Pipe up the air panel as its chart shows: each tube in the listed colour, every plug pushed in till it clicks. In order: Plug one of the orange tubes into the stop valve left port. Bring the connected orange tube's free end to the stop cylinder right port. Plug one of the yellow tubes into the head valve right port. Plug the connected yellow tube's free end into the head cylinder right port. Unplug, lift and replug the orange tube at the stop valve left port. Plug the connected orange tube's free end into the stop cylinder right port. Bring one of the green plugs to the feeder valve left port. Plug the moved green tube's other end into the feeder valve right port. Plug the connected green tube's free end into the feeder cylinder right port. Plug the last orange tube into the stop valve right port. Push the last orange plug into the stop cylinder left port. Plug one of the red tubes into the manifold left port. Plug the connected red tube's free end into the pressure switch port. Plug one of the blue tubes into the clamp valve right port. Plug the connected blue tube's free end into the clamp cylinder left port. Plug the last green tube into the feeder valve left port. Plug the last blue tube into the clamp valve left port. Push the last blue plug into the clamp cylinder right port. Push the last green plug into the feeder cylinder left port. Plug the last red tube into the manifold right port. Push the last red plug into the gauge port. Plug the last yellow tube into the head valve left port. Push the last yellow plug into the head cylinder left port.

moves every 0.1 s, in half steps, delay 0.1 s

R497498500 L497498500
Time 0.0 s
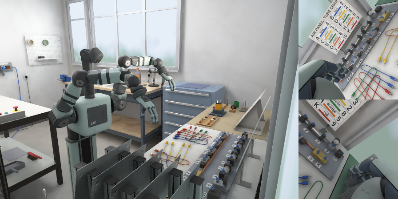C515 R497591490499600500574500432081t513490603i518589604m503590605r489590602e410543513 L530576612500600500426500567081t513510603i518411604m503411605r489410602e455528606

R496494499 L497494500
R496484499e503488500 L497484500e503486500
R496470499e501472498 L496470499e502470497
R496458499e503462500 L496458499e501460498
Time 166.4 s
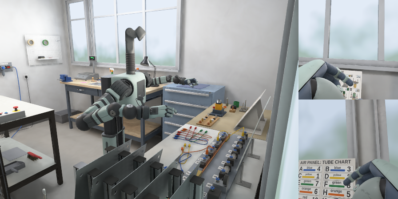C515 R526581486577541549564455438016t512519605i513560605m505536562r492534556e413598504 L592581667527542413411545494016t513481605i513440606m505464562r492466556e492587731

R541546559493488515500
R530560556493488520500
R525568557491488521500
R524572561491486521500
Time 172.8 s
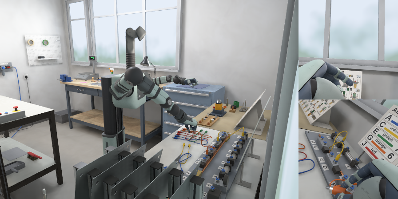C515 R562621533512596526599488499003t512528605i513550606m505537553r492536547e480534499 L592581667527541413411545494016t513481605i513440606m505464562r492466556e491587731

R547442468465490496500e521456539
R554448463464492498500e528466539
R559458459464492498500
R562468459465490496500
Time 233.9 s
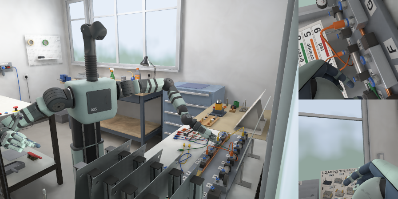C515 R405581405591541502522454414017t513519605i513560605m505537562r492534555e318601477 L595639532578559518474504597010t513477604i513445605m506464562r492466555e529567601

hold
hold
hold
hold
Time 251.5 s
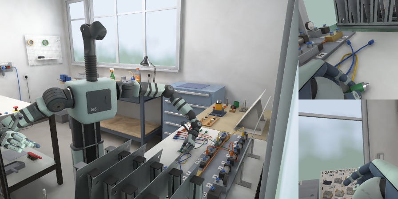C515 R405581405591541502522454414017t513519605i513560605m505537562r492534555e318601477 L549658539434573485481503598000t515468603i515448606m506463557r492466551e530578597

Lm500500498r500500498
hold
Lm500499498r500499498
hold
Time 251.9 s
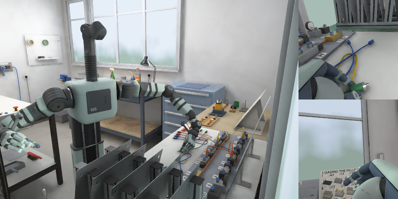C515 R405581405591541502522454414017t513519605i513560605m505537562r492534555e318601477 L549658539434573485481503598000t515468603i515448606m506463554r492466549e530578597

hold
hold
Lr500499499
hold
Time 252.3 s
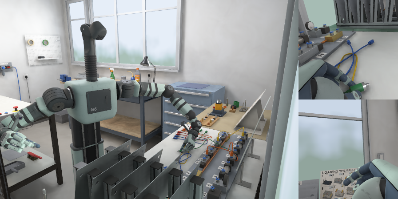C515 R405581405591541502522454414017t513519605i513560605m505537562r492534555e318601477 L549658539434573485481503598001t515468603i515448606m506462553r492465548e530578597

hold
hold
L500490507
L504470508
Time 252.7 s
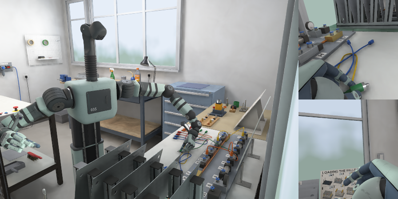C515 R405581405591541502522454414017t513519605i513560605m505537562r492534555e318601477 L549658539434573485481503598001t515468603i515448606m506462553r492464547e530578597

L510442507t500488496i501516494r500499500
L512420507498500499500t500493498i500511497
L516402509492500494500i500510497
L519394512484498488500t500491497i501511496
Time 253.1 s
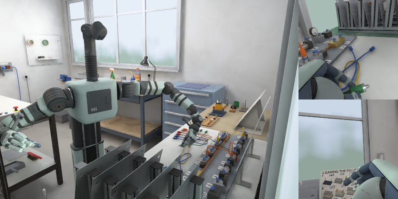C515 R405581405591541502522454414017t513519605i513560605m505537562r492534555e318601477 L551647541434573484480503598002t513470604i514449606m506462553r492464547e529572602

L521392516476498482500t501488496i502513495
L522392517473496479500t501486495i502514495
L523392515471496478500t502485494i503516494
L523394515471496478500t502483494i503517494
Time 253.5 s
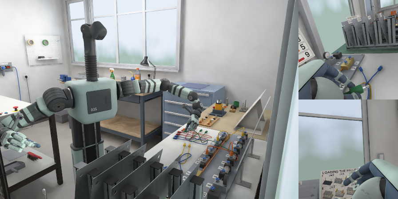C515 R405581405591541502522454414017t513519605i513560605m505537562r492534555e318601477 L556624543444577470479522595002t513470604i513449605m506462553r492463547e523569612

L522394514470496480500e479498527
L519392515470496480500t501486495i502515495
L515392514471496478500t500491498i501510497
L514390511470496477500t500493498i501509497
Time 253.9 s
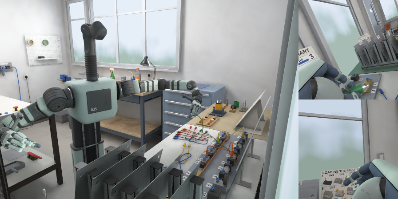C515 R405581405591541502522454414017t513519605i513560605m505537562r492534555e318601477 L562598546460576449482548586001t513470604i513449606m506462553r492463547e518570620

L511392508469496479500t501493498
L508392509470496480500
L505390506471496478500t501492497i501508497
L502390507470496477500
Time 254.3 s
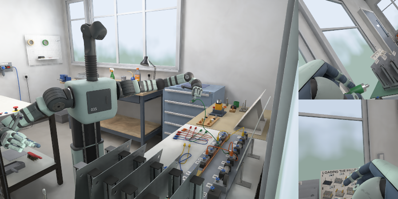C515 R405581405591541502522454414017t513519605i513560605m505537562r492534555e318601477 L565577547472569434488566574003t513471605i513449605m506462553r492463547e516571622

L498392506469494479500
L496392505470494480500
L496392505471496478500
L496392502470496477500
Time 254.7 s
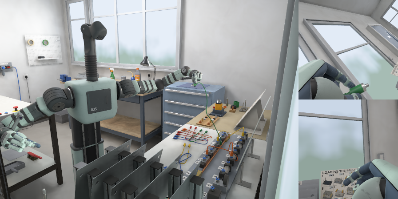C515 R405581405591541502522454414017t513519605i513560605m505537562r492534555e318600477 L565550548487555417500584555003t513471604i513449605m506462553r492463547e515572622

L490400503470496480500
L484412505476496482500t500490497
L467440510487494485500t500491497i501507498
L447472513500490487500
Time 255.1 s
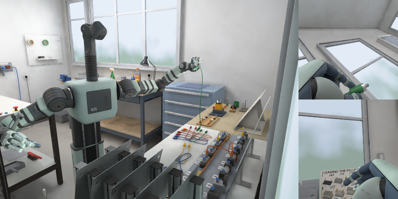C515 R405581405591541502522454414017t513519605i513560605m505537562r492534555e318601477 L564531548496540409510591540003t513471604i513449605m506462553r492463547e516572621

L428508518513486490500
L414532520523484490500t500490497i501510497
L407544520527482488500t500488496i502511496
L407550517528480486500t500486496i502513496
